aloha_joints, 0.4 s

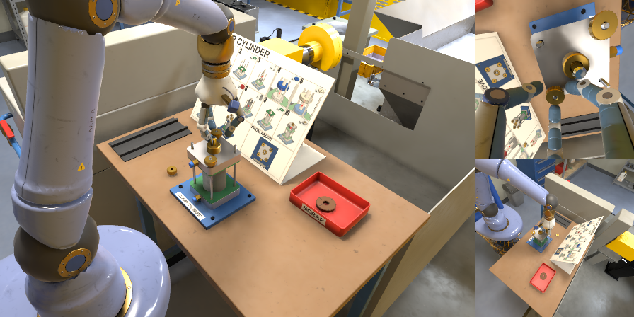R joints 0 14 15 103 -4 63 -113, 472 91 166, 0 0 -100, -63 78 0, 35, tips 0 -26 146, 22 13 147, -22 13 146. Torso joints 503. Base. Camera 1 -407 646, 57 52 -64, 69 -72 3
[0.002, 0.252, 0.259, 1.794, -0.071, 1.106, -1.971, 0.25, 0.000, -0.026, 0.146, 0.022, 0.013, 0.147, -0.022, 0.013, 0.146, 0.503, 0.000, 0.000, 0.000]

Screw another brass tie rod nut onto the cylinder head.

[0.002, 0.252, 0.259, 1.794, -0.071, 1.106, -1.969, 0.14, 0.000, -0.017, 0.144, 0.011, 0.006, 0.143, -0.012, 0.007, 0.143, 0.503, 0.000, 0.000, 0.000]
